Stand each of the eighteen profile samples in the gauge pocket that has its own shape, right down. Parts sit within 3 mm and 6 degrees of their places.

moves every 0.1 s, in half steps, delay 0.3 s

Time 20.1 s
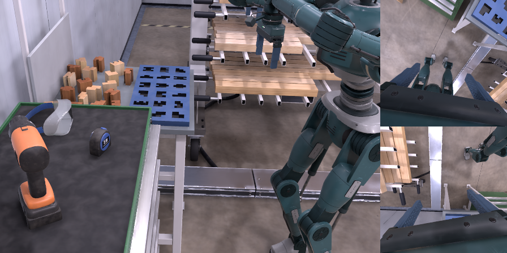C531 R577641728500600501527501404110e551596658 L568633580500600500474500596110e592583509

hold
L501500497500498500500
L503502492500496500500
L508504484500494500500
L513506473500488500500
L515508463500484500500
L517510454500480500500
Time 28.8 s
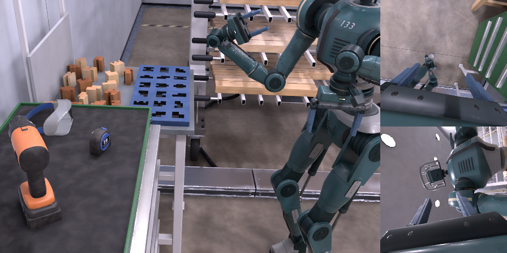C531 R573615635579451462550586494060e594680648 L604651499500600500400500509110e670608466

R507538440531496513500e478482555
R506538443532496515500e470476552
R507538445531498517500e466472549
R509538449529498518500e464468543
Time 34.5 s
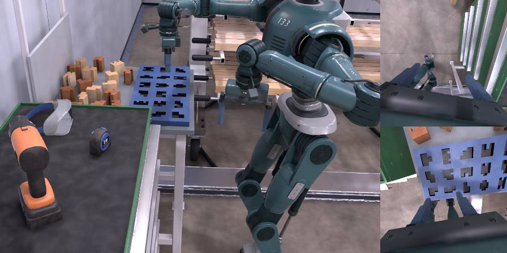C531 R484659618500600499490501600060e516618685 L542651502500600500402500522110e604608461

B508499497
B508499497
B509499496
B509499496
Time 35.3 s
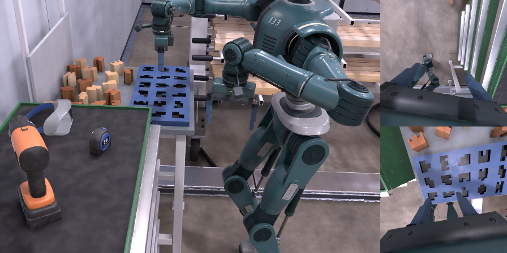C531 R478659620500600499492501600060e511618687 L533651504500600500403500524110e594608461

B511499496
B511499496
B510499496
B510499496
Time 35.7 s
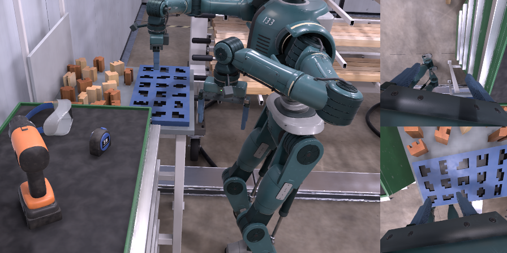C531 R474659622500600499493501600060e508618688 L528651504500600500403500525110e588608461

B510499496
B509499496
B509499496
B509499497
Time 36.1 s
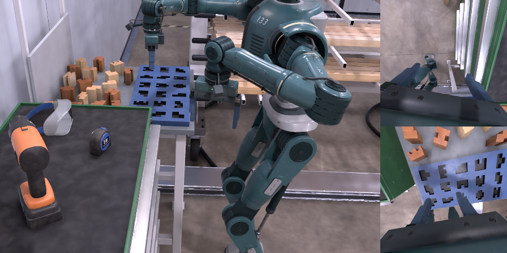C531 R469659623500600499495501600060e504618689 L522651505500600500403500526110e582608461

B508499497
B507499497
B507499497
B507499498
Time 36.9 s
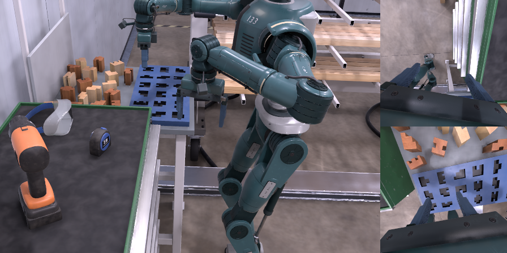C531 R462659626500600499497501600060e499618691 L513651507500600500404500528110e572608461

hold
B501500500
hold
hold
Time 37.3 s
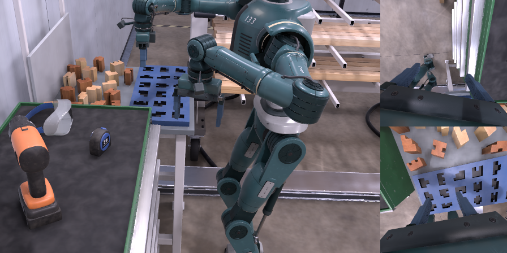C531 R461659626500600499497501600060e497618691 L511651507500600500404500528110e569608461

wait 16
R488500488500498500504
R477504475500494500510
R466520465500492500500
R457538460500490500504
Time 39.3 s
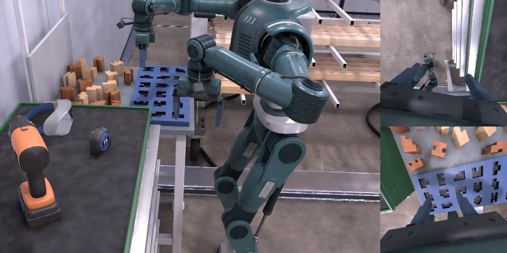C531 R461659626500600499497501600060e497618691 L511651507500600500404500528110e569608461

R452552453500488500500
R450558449501488502500
R454560452501490502500
R458554457498490501500
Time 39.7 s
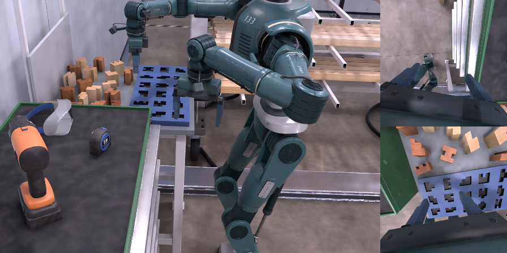C531 R454663619501600499491501600074e493619683 L511651507500600500404500528110e569608461

R464548465498490501500
R470544469501492502500
R477540475501496502500
R483536479499496503500
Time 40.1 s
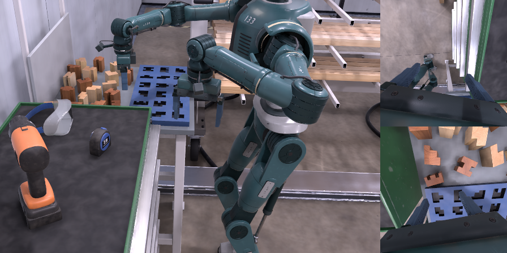C531 R444676609501600499483501599074e489623669 L511651507500600500404500528110e569608461

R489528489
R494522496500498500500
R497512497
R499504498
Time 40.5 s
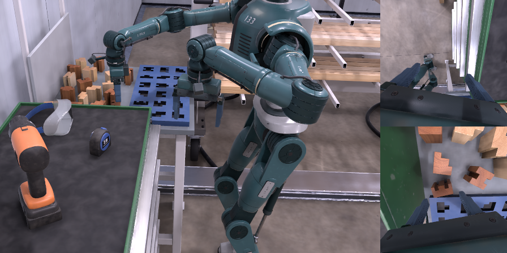C531 R438685603500600500478501598074e489626659 L511651507500600500404500528110e569608461

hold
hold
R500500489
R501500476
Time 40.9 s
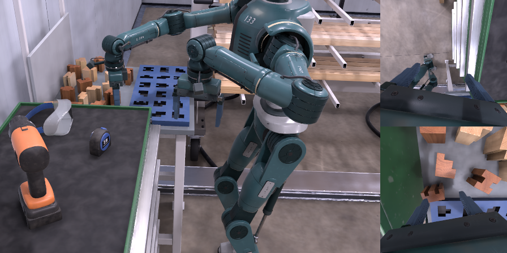C531 R438688602500600500477501597074e489628657 L511651507500600500404500528110e569608461

R502506469
R503516466499502503500
R502526480
R501534493500500500500
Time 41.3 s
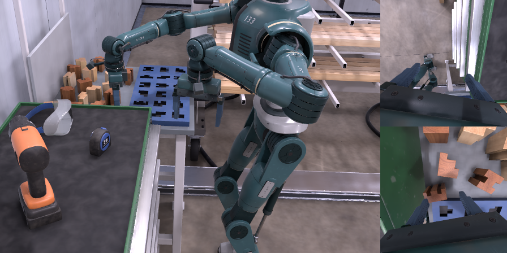C531 R438688600500600500477501597074e489628655 L511651507500600500404500528110e569608461

R500534500
R500528500
R500522500
R500518500
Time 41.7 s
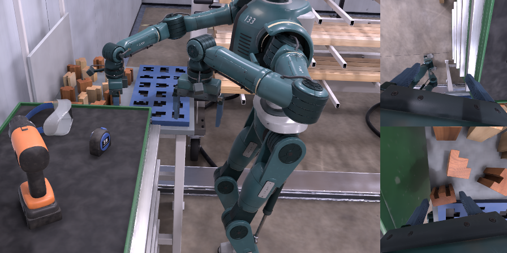C531 R438693595500600499478501598074e489630650 L511651507500600500404500528110e569608461

R500510500
hold
hold
R500500500500500500495
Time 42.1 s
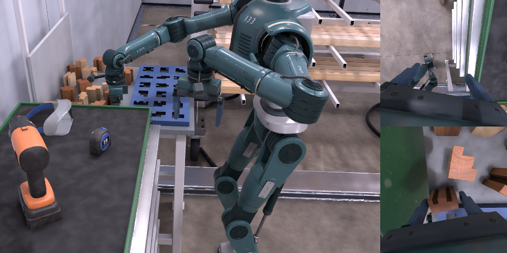C531 R438698595500600499478501598074e490632649 L511651507500600500404500528110e569608461

hold
R500500500500500500495
R500500500500500500495
R500500500500500500495
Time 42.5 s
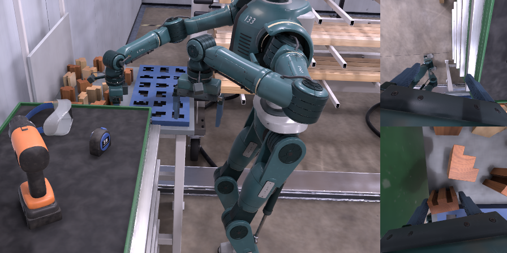C531 R438699595500600499478501598069e490632649 L511651507500600500404500528110e569608461

R500500500500500500495
R500500500500500500495
R500500500500500500495
hold
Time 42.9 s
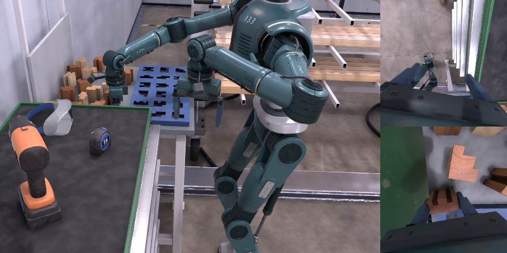C531 R438699595500600499478501598059e490633649 L511651507500600500404500528110e569608461

hold
R500500500500500500495
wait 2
R500480500
R500460500
R501450502500504500500
R504452505500508500500
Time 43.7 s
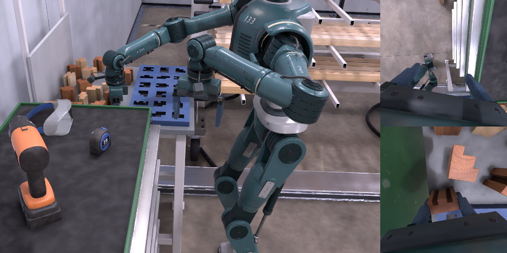C531 R438699595500600499478501598058e490633649 L511651507500600500404500528110e569608461

R508466510500518500500
R513484516499528498500
R515494520499534498500
R513496521500536500500
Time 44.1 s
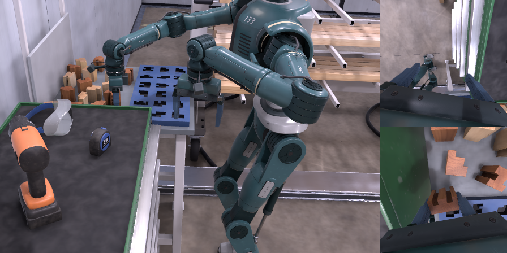C531 R439688596499600499483501598058e489628652 L511651507500600500404500528110e569608461

R513498521500536500500
R512498519500536500500
R513498521500534500500
R515498520499534498500
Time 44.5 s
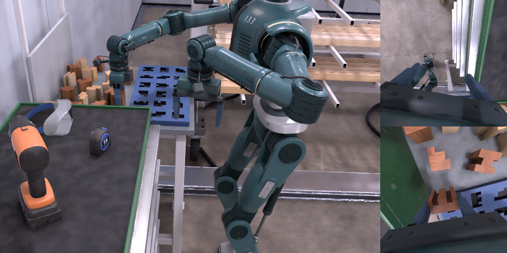C531 R442687600499600499509501600058e489628659 L511651507500600500404500528110e569608461

R514498518499536498500
R512498519502536499500
R514498518502534499500
R515500520500534500500
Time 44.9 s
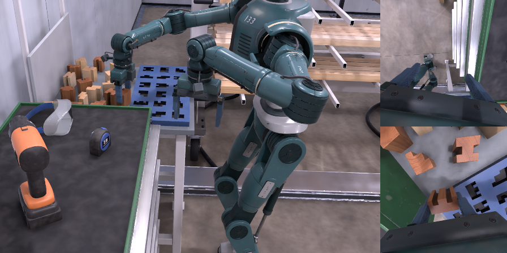C531 R445686605499600499536501593058e490629665 L511651507500600500404500528110e569608461

R513500521500536500500
R513500521499536498500
R515500520499534498500
R515500520500534500500
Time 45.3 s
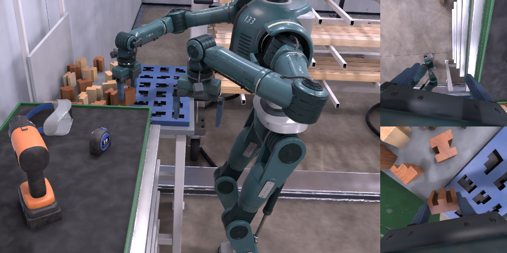C531 R448686609499600500560501580058e491630670 L511651507500600500404500528110e569608461

R513500521500536500500
R513502521500536500500
R513502521500534500500
R514502518500534500500
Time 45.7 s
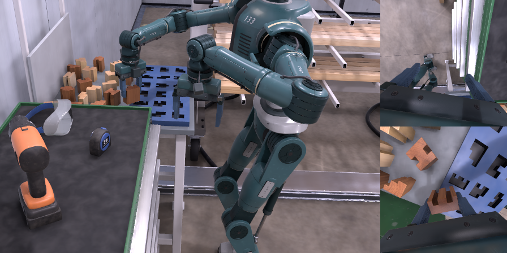C531 R451686614499600499579501561058e493631675 L511651507500600500404500528110e569608461

R513502516500534500500
R511502517500532500500
R511504517500530500500
R511504517500528500500
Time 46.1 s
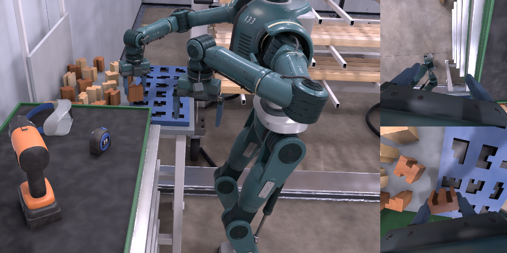C531 R453687618499600500593501537058e495633680 L511651507500600500404500528110e569608461

R509504516500524500500
R509504511500520500500
R506504510500518500500
R506506508500516500500
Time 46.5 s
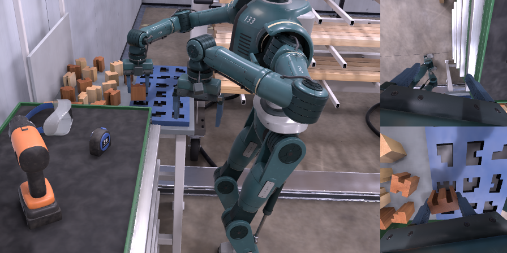C531 R456687622498600500599502515058e497634684 L511651507500600500404500528110e569608461

R504512505500512500500
R503516503500508500500
R503516501
R501514502
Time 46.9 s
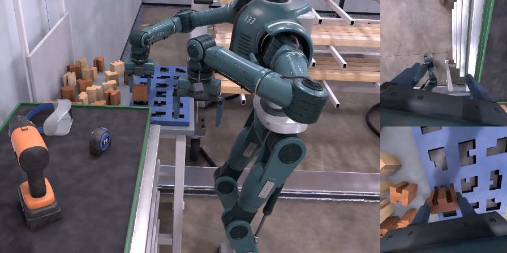C531 R457689624498600500600502502058e499635687 L511651507500600500404500528110e569608461

hold
R500502500
hold
hold
